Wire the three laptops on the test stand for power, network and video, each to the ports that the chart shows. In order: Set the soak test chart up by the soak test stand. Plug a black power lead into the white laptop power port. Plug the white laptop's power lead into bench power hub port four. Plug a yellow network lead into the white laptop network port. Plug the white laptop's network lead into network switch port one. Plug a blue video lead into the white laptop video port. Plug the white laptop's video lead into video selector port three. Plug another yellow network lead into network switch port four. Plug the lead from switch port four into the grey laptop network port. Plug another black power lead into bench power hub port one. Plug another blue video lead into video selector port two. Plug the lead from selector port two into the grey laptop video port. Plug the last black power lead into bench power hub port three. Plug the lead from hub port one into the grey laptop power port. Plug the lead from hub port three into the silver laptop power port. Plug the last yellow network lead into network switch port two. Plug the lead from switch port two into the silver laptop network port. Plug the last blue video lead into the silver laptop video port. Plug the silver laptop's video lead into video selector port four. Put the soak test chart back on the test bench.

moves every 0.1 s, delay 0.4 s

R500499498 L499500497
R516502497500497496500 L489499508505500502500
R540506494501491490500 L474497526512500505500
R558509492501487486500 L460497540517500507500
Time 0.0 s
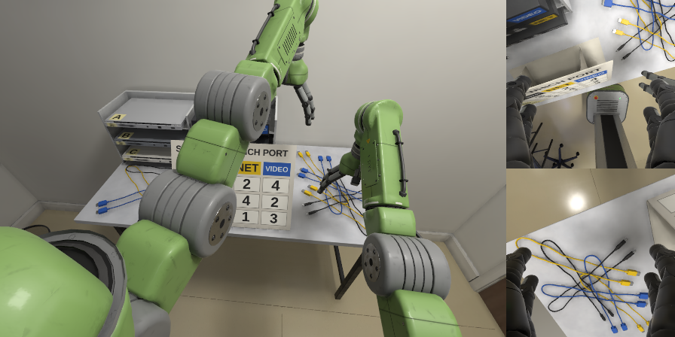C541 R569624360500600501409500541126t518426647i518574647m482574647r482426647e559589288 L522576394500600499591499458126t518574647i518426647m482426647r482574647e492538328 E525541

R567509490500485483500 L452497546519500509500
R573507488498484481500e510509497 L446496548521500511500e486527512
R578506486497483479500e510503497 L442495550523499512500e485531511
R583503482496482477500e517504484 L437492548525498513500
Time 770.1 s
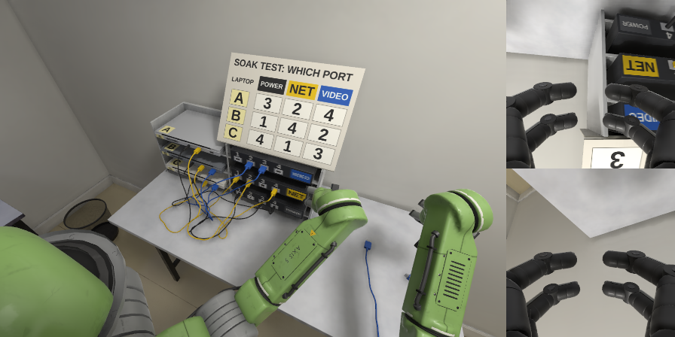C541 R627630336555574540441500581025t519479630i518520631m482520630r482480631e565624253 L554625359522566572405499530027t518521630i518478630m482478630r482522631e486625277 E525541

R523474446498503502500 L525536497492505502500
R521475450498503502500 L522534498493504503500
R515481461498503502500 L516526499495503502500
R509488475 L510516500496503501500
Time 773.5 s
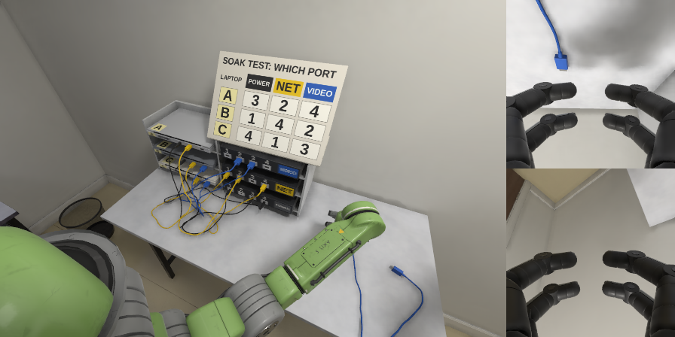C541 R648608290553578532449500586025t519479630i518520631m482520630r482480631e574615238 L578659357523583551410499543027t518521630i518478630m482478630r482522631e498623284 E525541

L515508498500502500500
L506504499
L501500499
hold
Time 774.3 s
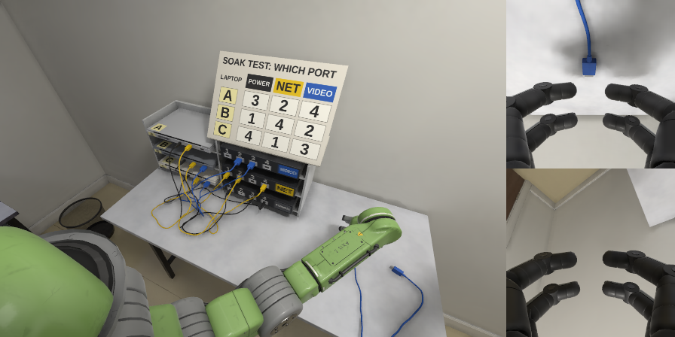C541 R648608290553578532449500586025t519479630i518520631m482520630r482480631e574615238 L590665356525584549412499547027t518521630i518478630m482478630r482522631e507619286 E525541

L501507503507500496500
L502512504512500493500
L503515506516500491500
L502518506516500491500
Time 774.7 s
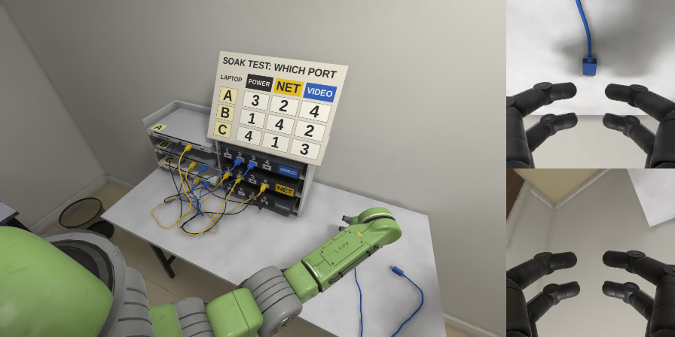C541 R648608290553578532449500586025t519479630i518520631m482520630r482480631e574615238 L591665356525584549412499547027t518521630i518478630m482478630r482522631e507619286 E525541

L502518505514501492500
L501516503509501495500
L500515501
L499510500
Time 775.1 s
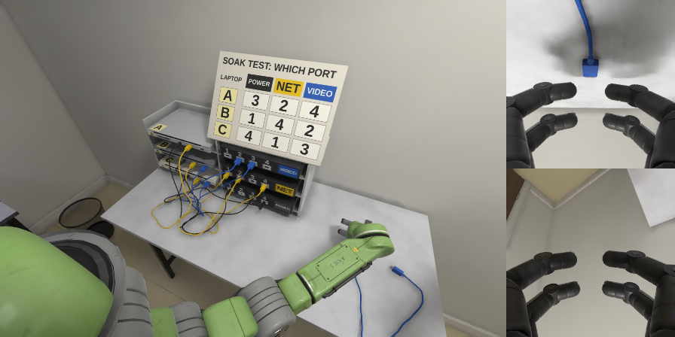C541 R648608290553578532449500586025t519479630i518520631m482520630r482480631e574615238 L592670358532573561412500547027t518521630i518478630m482478630r482522631e503626283 E525541

L499506500501500499500
L498503499i500500501
Lt500500501
L498503500
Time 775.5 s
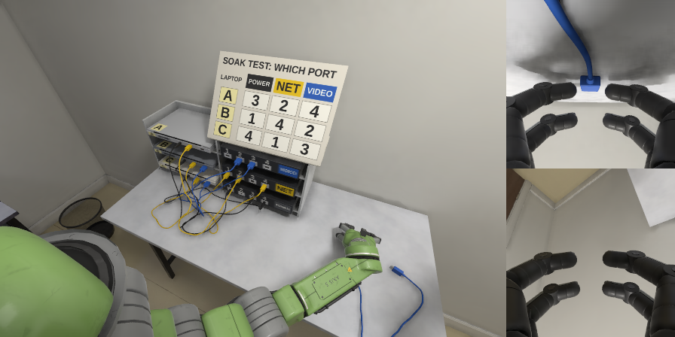C541 R648608290553578532449500586025t519479630i518520631m482520630r482480631e574615238 L593676360537562569412500548027t518521630i518478630m482478630r482522631e501631281 E525541

hold
Lt500497501i500502501m500502501r500497500
Lt500495500i500504500m500504500r500495500
Lm500505500
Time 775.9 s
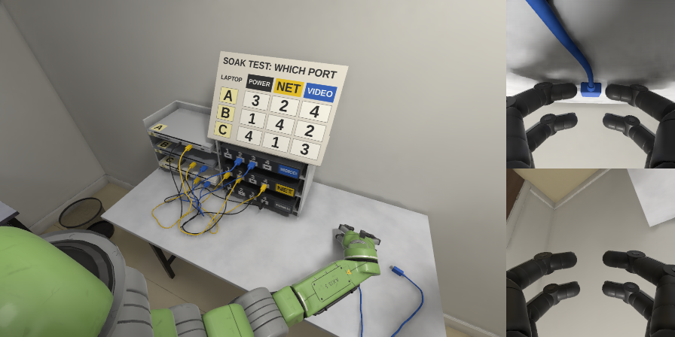C541 R648608290553578532449500586025t519479630i518520631m482520630r482480631e574615238 L594678360538561570412500548026t518522630i518479630m482478630r482522631e501631281 E525541

Lt500497500i500505500m500505500r500495500
Lt500498500m500505500r500495500
Lt500498500i500504501m500505500r500495500
Lt500502500i500499500m500505500r500495500
Li500499500m500505500r500495500
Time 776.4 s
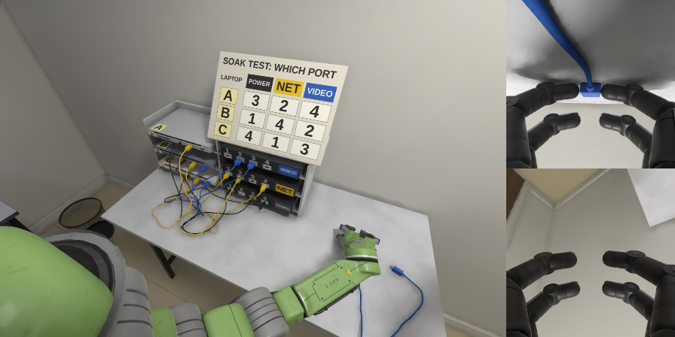C541 R648608290553578532449500586025t519479630i518520631m482520630r482480631e574615239 L594678360538561570412500548020t518517630i518481630m482482630r482518631e501631281 E525541

Lm500505500r500495500
Lm500505500r500495500
Lm500505500r500495500
Lt500497500i500503500m500503498r500497498
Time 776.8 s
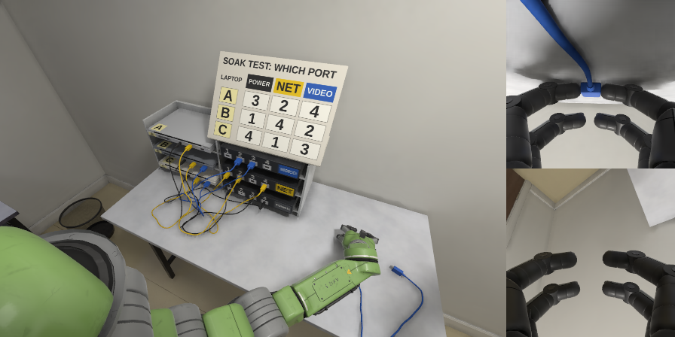C541 R648608290553578532449500586025t519479630i518520631m482520630r482480631e574615239 L594677360538561570412500548018t518517630i518483630m482488631r482512631e501631281 E525541

Lt500491497i500511496m500510493r500489493
Lt500487494i500518490m500517487r500483487
Lt500487493i500519489m500518487r500482487
L498499500t500487493i500520489m500519487r500481487
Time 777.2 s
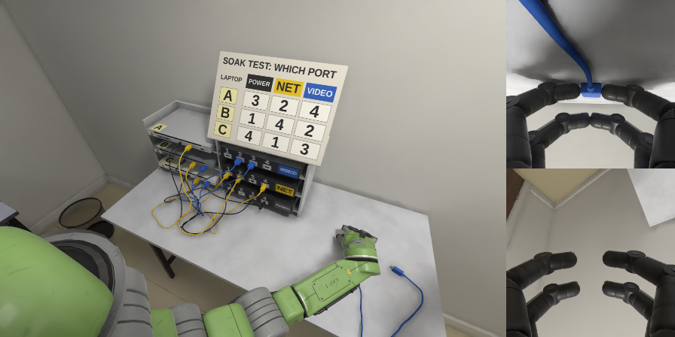C541 R648608290553578532449500586025t519479630i518520631m482520630r482480631e574615238 L594678360538561570412500548019t518517630i518482630m482493631r482506631e501631281 E525541

L498496500r500482488
L498491500t501487493
L499485500t501490495i500515493m500513492r500487492
L498484500t501494497i500509496m500508496r500492496
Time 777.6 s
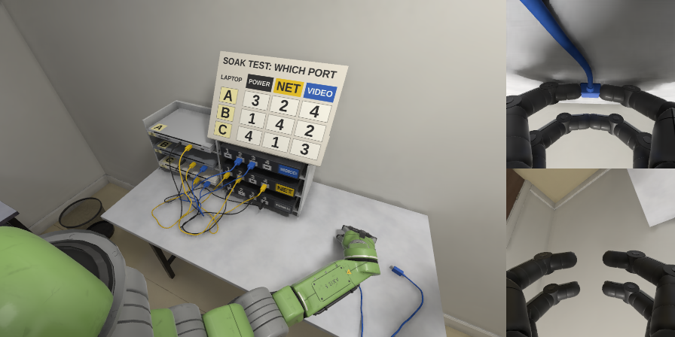C541 R648608290553578532449500586025t519479630i518520631m482520630r482480631e574615238 L594678360538561570412500548014t518515629i518484629m482494629r482505629e501631281 E525541

L498485499t500494497
L499490500i500510496r500492495
hold
hold
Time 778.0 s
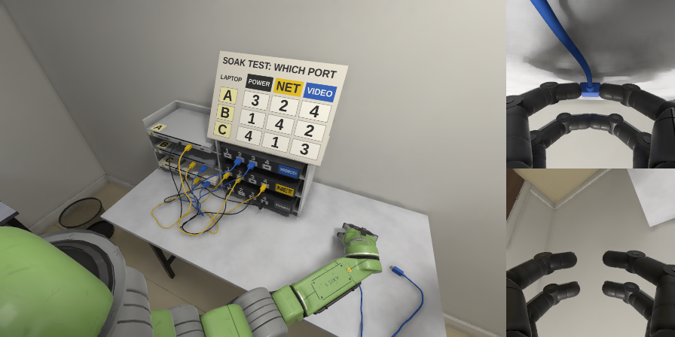C541 R648608290553579532449500586025t519479630i518520631m482520630r482480631e574615238 L593675360538561570412500548014t519514630i518484630m482495629r482505629e500631280 E525541

hold
L499499499
hold
hold
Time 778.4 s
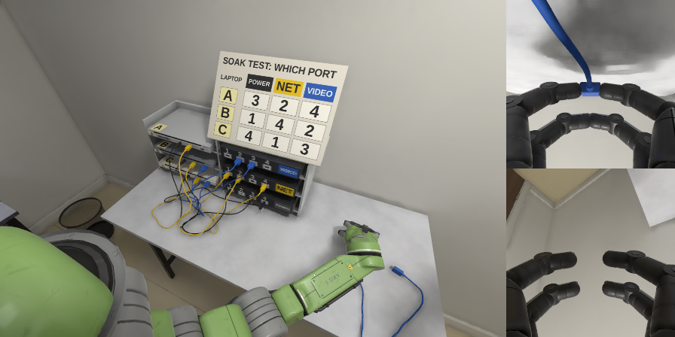C541 R648608290553578532449500586025t519479630i518520631m482520630r482480631e574615238 L593671360538561570412500548015t519515630i518484630m482494630r482505630e500630281 E525541

L499498499
hold
L499499499
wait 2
L493494499500501500500t500492496i500513494m500511494r500489493
L486487498499502500500t500492495i500513493m500512493r500488492
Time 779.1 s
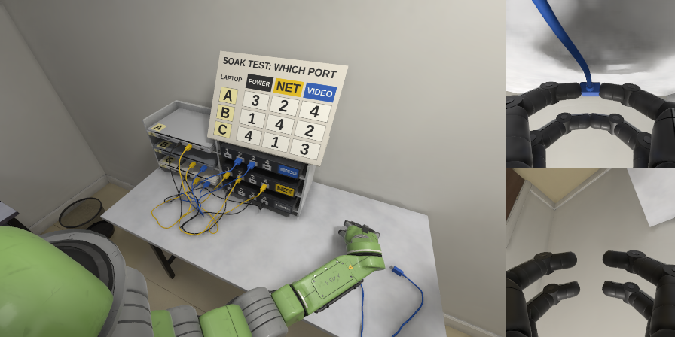C541 R648608290553578532449500586025t519479630i518520631m482520630r482480631e574615238 L593671360538561570412500548015t519515630i518484630m482494630r482505630e500630280 E525541

L476477495499503500500
L469468493499504501500t500490494i501516492m500514491r500485490
L464462493499505501500t500488493i501518490m500517489r500483488
L463461494498505501500t500486491i501521487m500519486r500481485
L460463496498504502500t500485490i501523485m500521484r500479483
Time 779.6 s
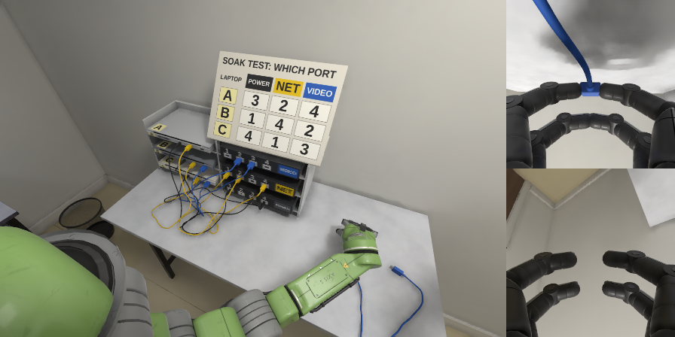C541 R648608290553579532449500586025t519479630i518520631m482520630r482480631e574615238 L591668360539561569413500549014t519514630i518484630m482494630r482505630e497631280 E525541

L458465497498504502500t499483489i501525483m500523482r500477481
L453469499498505502500t499482488i501527482m500524481r500476480
L450474500497504502500i501527482
L449476500497504502500i501527482
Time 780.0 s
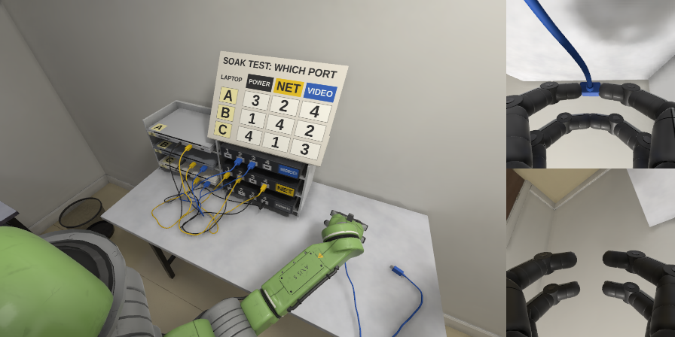C541 R648608290553578532449500586025t519479630i518520631m482520630r482480631e574615238 L577654357543563565416500555014t519514630i518484630m482495630r482505630e486632276 E525541

L449475500497504502500
L450473501497504503500
L450473501497504503500
L451476504498504503500
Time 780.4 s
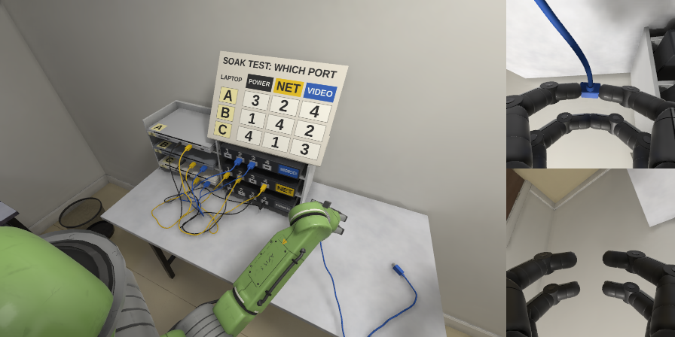C541 R648608290553578532449500586025t519479630i518520631m482520630r482480631e574615238 L556640356545567559421500561014t517514630i518484630m482495629r482505630e475632273 E525541

L451479508498504502500
L451483515498504502500
L451486520498504502500
L451485522499504501500t501484489i500525484m500522483r500477482
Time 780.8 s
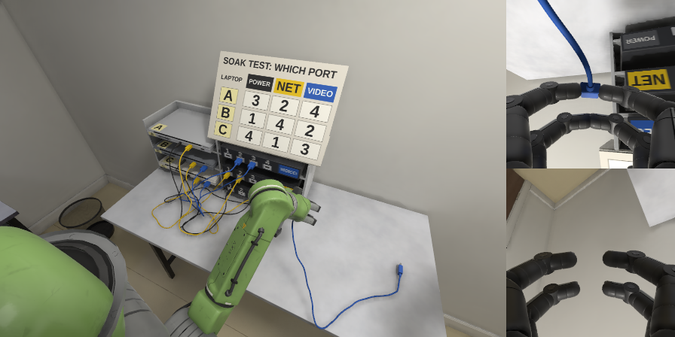C541 R648608290553578532449500586025t519479630i518520631m482520630r482480631e574615238 L535629356547570554425500566014t517514630i518484630m482495629r482505630e467629270 E525541

L451484522499504501500t501487492i500520489m500517488r500482487e494489522
L451485522499504501500t501491494i500515492m500513492r500487491
L452486523499503501500
L451490523500501501500t500492495i500513494m500511493r500488493
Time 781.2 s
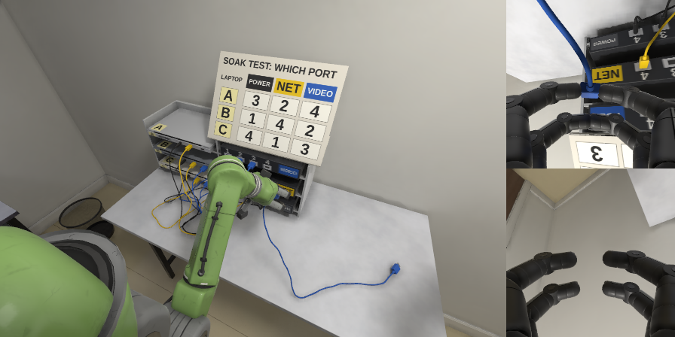C541 R648608290553578532449500586025t519479630i518520631m482520630r482480631e574615238 L515622363549572549429500571014t517514630i518484630m482495629r482505630e464624272 E525541

L450494522501497500500
L449500521502492499500t500491495i500515493m500513492r500487492
L449505522503489498500t501489493i500517490m500515489r500484489
L448507522503487498500t501487492i500520489m500518488r500482487
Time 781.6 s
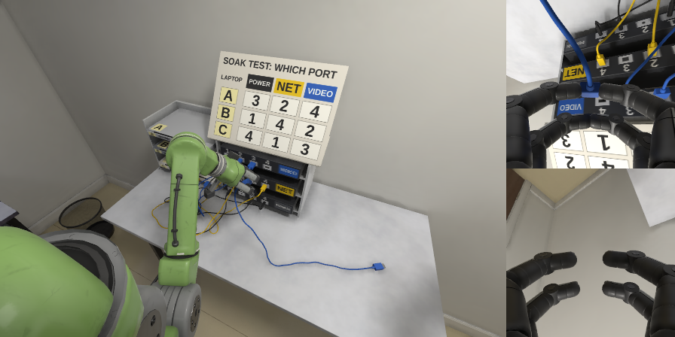C541 R648608290553578532449500586025t519479630i518520631m482520630r482480631e574615238 L494616373551573545433500575014t518514630i518484630m482495630r482505630e460619282 E525541

L448508521503486498500t500485490i500522486m500520485r500480484
L448507521504486498500t499484489i500525484m500522483r500478482
L450507521504486498500t500482488i500527482m500524481r500476480
L455508521504487498500
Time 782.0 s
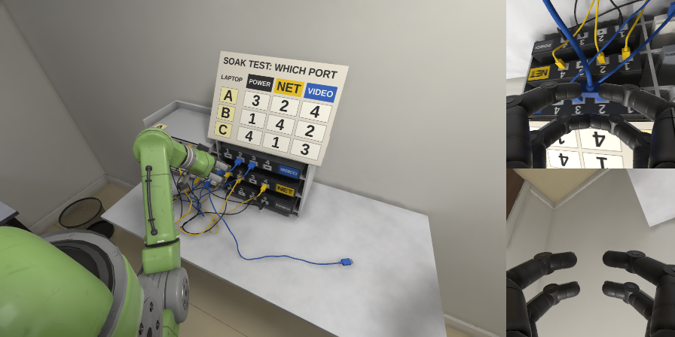C541 R648608290553578532449500586025t519479630i518520631m482520630r482480631e574615238 L475616381548571551427500569014t518514630i518484630m482495630r482505630e455617287 E525541

L462509522504488499500
L477511524504491499500
L492512526504494499500
L504513527
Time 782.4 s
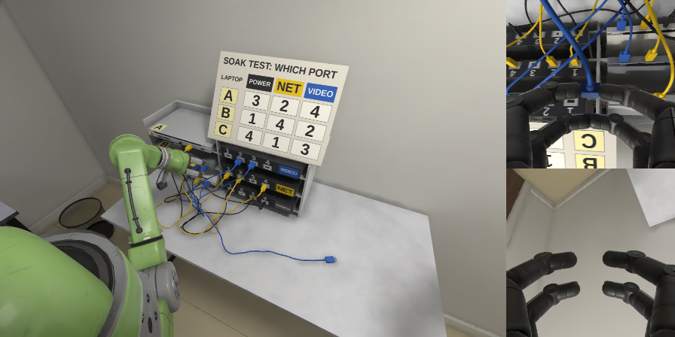C541 R648608290553578532449500586025t519479630i518520631m482520630r482480631e575615238 L450619392539567564414501552014t519514630i518484630m482495629r482505630e448619290 E525541

L510513525502499500500
L510511519502499500500
L508507512502499500500
L505503505
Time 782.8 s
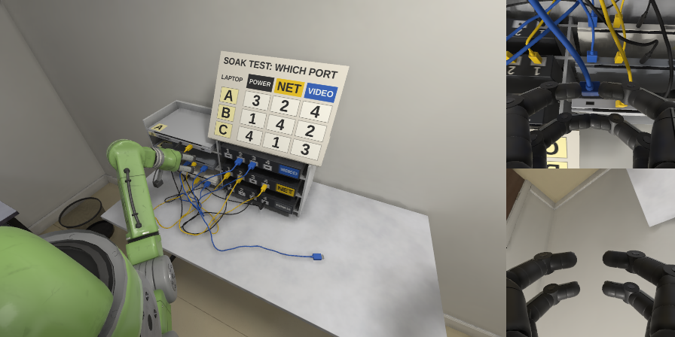C541 R648608290553578532449500586025t519479630i518520631m482520630r482480631e575615238 L442624402534563570410501543014t520514630i518484630m482495629r482505630e445621294 E525541

Lt499483489i500526483m500523482r500476482
Lt499486492i500521488m500518488r500481487
Lt499490494i500516492m500513492r500486491
Lt499490495i500515493m500513493r500487492
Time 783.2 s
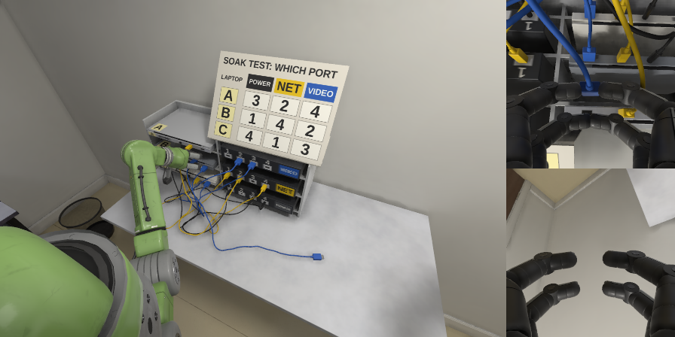C541 R648608290553578532449500586025t519479630i518520631m482520630r482480631e575615238 L445629411533562572409500542014t520514630i518484630m482495629r482505630e446622298 E525541

L500499499
L500499499
L501499499
hold
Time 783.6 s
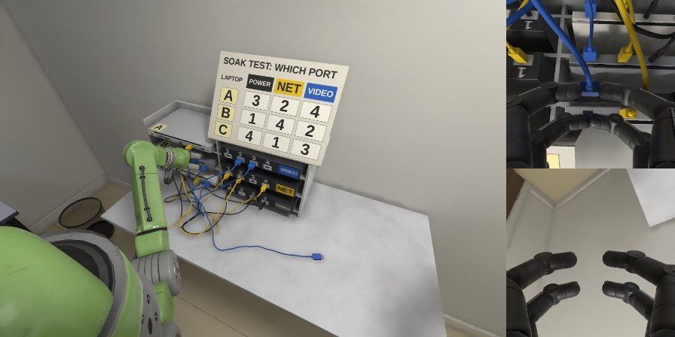C541 R648608290553578532449500586025t519479630i518520631m482520630r482480631e575615238 L445629411533561572409500542014t519514631i518484630m482495630r482505630e446622298 E525541

hold
hold
L501497501
L502495504499501500500
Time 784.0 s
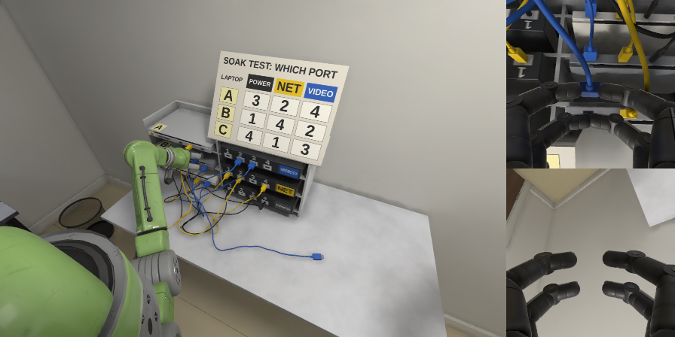C541 R648608290553578532449500586025t519479630i518520631m482520630r482480631e575615238 L445629411533561572409500542014t518514631i518484631m482495630r482505630e446622298 E525541

L504493508499502500500
L505492510499502501500
L505493509499501501500
L504494507
L504495504
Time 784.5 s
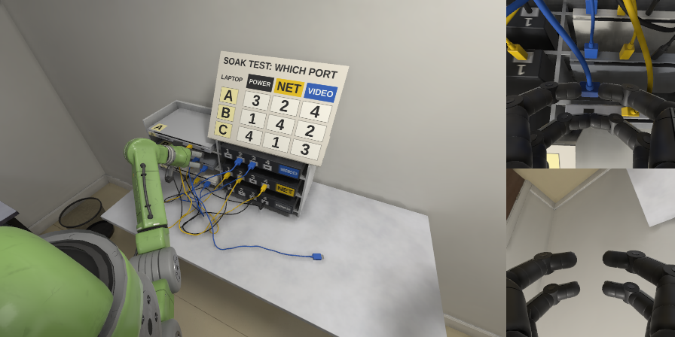C541 R648608290553578532449500586025t519479630i518520631m482520630r482480631e575615238 L446628412533562571409500542014t518514631i518484631m482495630r482505630e446621300 E525541

L503496503500500500500
hold
hold
hold
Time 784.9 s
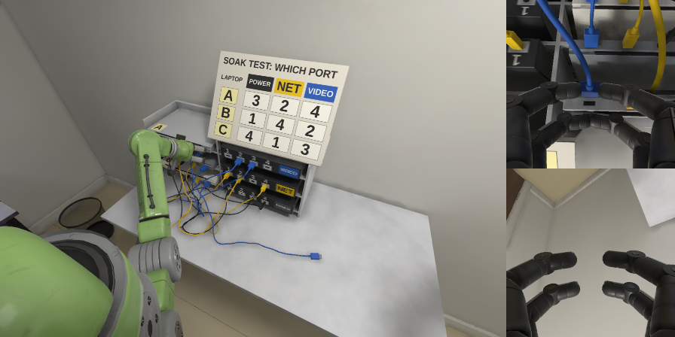C541 R648608290553578532449500586025t519479630i518520631m482520630r482480631e575615238 L448625416534563570410500544014t518514631i518484631m482495630r482505630e446618304 E525541

L500495499
L500492500501500500500
L501493501
L501496501
L501498502
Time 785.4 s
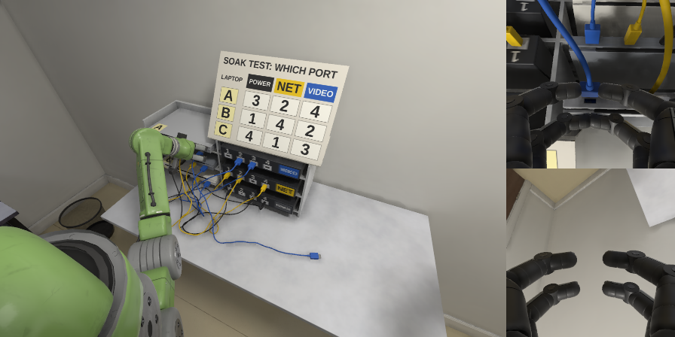C541 R648608290553578532449500586025t519479630i518520631m482520630r482480631e575615238 L449625418534563570410500544014t518514631i518484631m482495630r482505630e446617305 E525541

L501499502
L501499502
L501500502
Lt500488493i500518490m500516490r500484489
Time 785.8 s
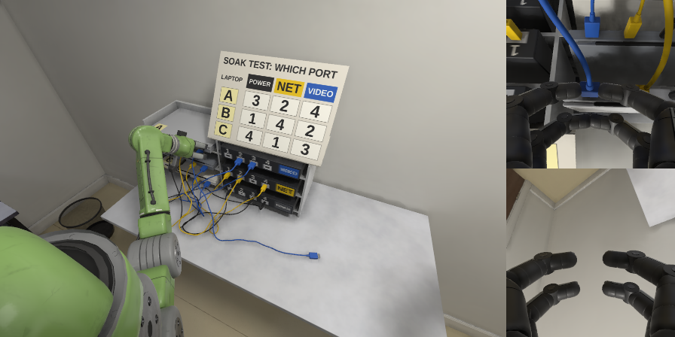C541 R648608290553578532449500586025t519479630i518520631m482520630r482480631e575615238 L449623418534563570410500544014t518514631i518484631m482495630r482505630e446616306 E525541

Lt500487492i500521488m500518487r500481487
Lt500485490i500523486m500521485r500479484
Lt500483489i500526484m500523483r500477482
Lt500481487i500529480m500526479r500473478
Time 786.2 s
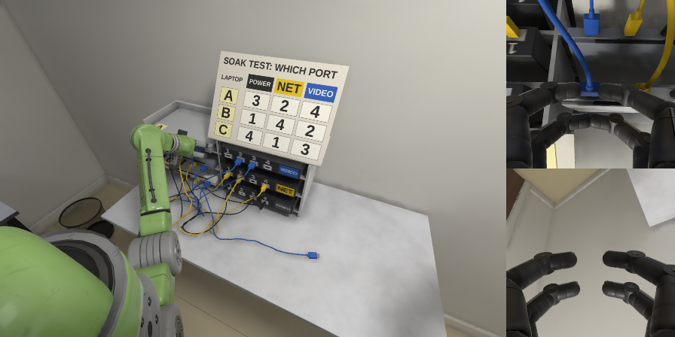C541 R648608290553578532449500586025t519479630i518520631m482520630r482480631e575615238 L449623419534563570410500544014t518514631i518483631m482495630r482505630e446616307 E525541

L501499502m500526478
L502499503i500530479
L503499504
L503499505
L503499505
L503498506
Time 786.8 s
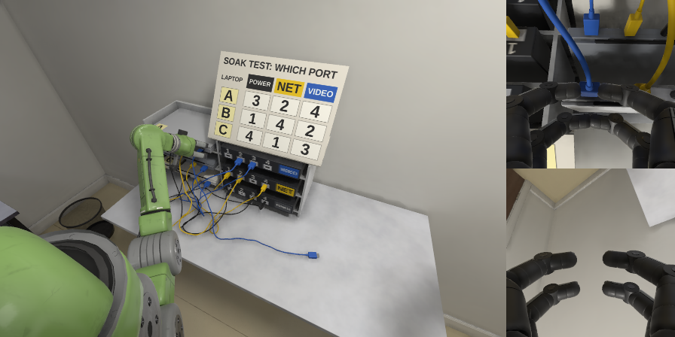C541 R648608290553578532449500586025t519479630i518520631m482520630r482480631e575615238 L449623420534563570410500544014t518513631i518483631m482495630r482505630e446616307 E525541

L503499506
L503499506
L503500506
L503500507
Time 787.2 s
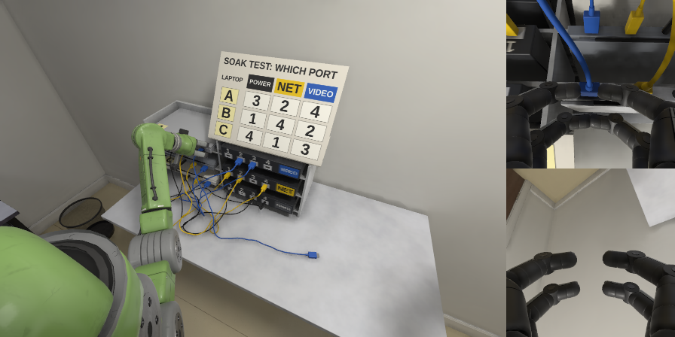C541 R648608290553578532449500586025t519479630i518520631m482520630r482480631e575615239 L450623421534563570410500544014t518513631i518483630m482495630r482505630e446615309 E525541

L504500507
L505499507
L504498507
hold
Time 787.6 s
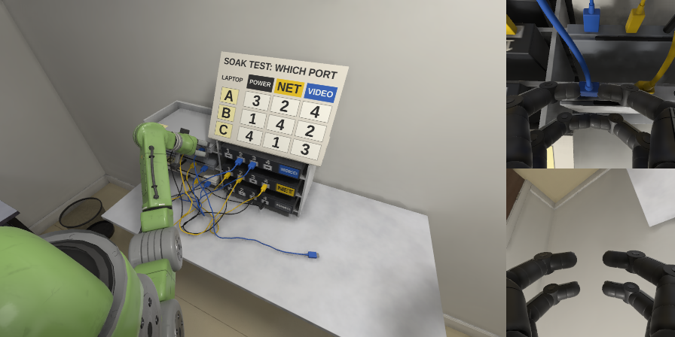C541 R648608290553578532449500586025t519479630i518520631m482520630r482480631e575615239 L450623422534563570410500544014t518513630i518483630m482495630r482505630e447615310 E525541

L502498505
L501498502
hold
hold
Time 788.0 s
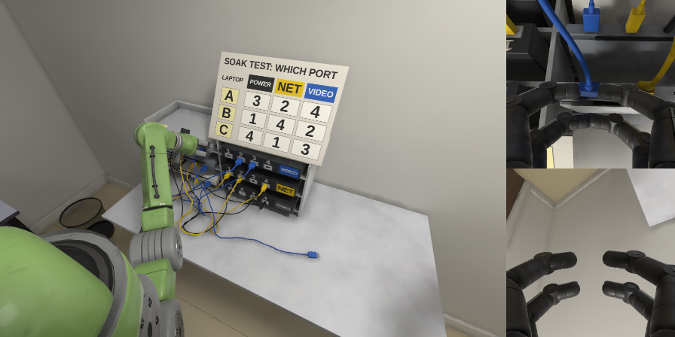C541 R648608290553578532449500586025t519479630i518520631m482520630r482480631e575615239 L451623422534563570410500544014t518513630i518483630m482495630r482505630e447615310 E525541

hold
L501499501t500485491i500524486m500521485r500479484
L500499499t500495497i500509496m500508495r500492495
Lt500501500i500501500m500501500r500499500
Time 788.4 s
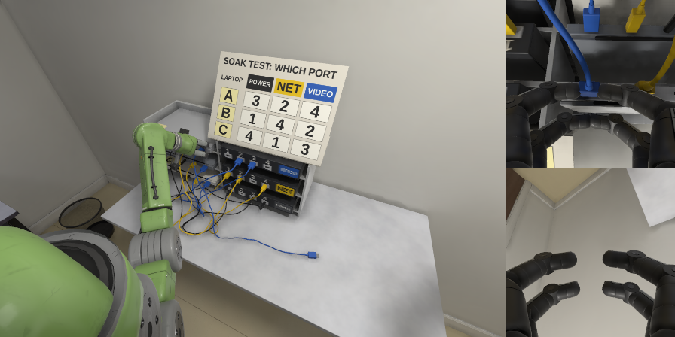C541 R648608290553578532449500586025t519479630i518520631m482520630r482480631e575615239 L450623422534563570410500544014t518513630i518483631m482495630r482505630e446615309 E525541

Li500499500m500499500r500501500
Lt500502500i500499500m500499500r500501500
Lt500502500i500498500m500498499r500502499
Lt500505500i500496500m500494499r500505499
L500499498i500496500m500491500r500509500
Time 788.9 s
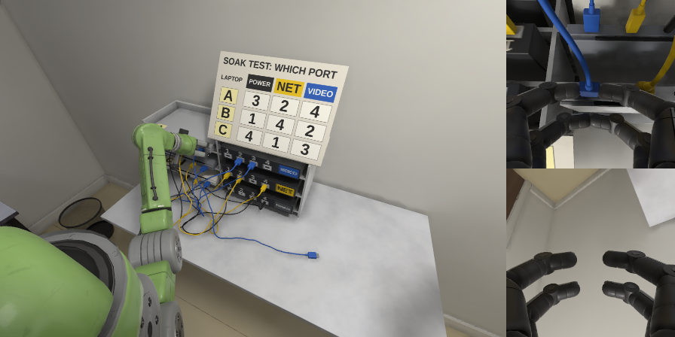C541 R648608290553578532449500586025t519479630i518520631m482520630r482480631e575615238 L450623421534563570410500544016t518514630i518482631m482494631r482506631e446615308 E525541

L498499495t500505500i500499499r500508500
L495499490i500502499
L491496484t500502501i500504500
L488491477499500500500t500499501i500504500
L485484470498500501500t500496500i500504500
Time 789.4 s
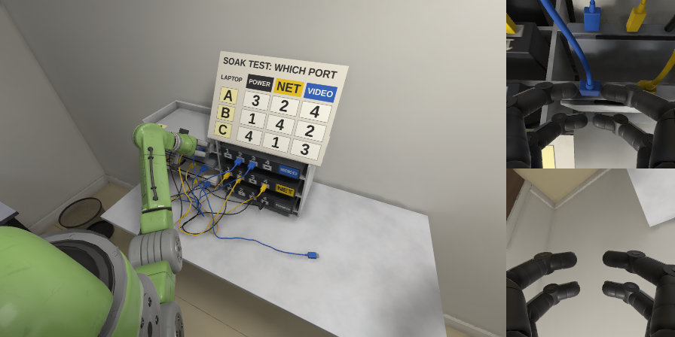C541 R648608290553578532449500586025t519479630i518520631m482520630r482480631e574615238 L450622421534563570410500544023t518518630i518478631m482488630r482512630e446615308 E525541

L485480466497501501500i500502500
L487480470497501501500
L490485478497500501500
L494492489498500501500
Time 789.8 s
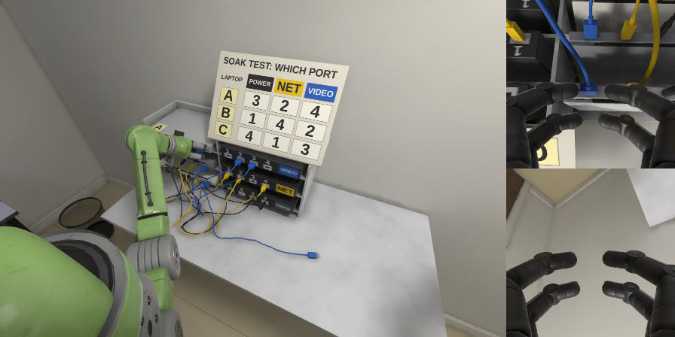C541 R648608290553578532449500586025t519479630i518520631m482520630r482480631e575615238 L447621415534563570410500543023t518520631i518481631m482484631r482516631e446616304 E525541

L498497496
L500499499
hold
R499500499t500499501i500502500m500502500r500498500
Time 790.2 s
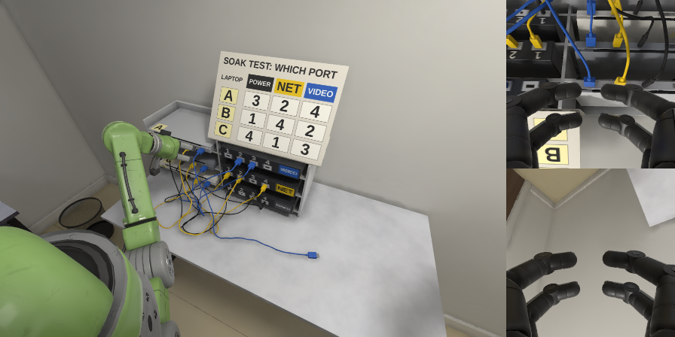C541 R648608290553578532449500586025t519479630i518520631m482520630r482480631e575615238 L442614404533565568410500544018t518517630i518483630m482484631r482517631e444615299 E525541

R492503502500501500500 L499498497
R484508507500502500500 L498498496500499500500
R471515514500504501500 L497497495500497500500
R460522520500505501500 L496495494500496500500
